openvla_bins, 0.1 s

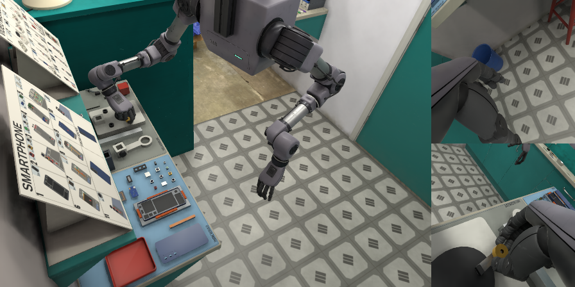R -400 -115 1389, -5 67 74, 83 44 -35, 18, tips 15 31 124, 22 63 125, 5 64 125, -11 40 64, -27 37 58. L 226 166 1268, 26 53 80, 75 -64 18, 96, tips 15 12 123, 26 -105 124, 5 -106 125, -16 -106 122, -40 -102 103. Base. Camera 1857, 5 -68 -73

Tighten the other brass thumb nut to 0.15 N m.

128 128 128 126 155 158 8 128 128 128 128 128 128 128 128 128 128 128 127 128 128 128 128 128 128 128 128 128 255 128 128 128 128 128 128 128 128 128 128 128 128 128 128 128 128 128 128
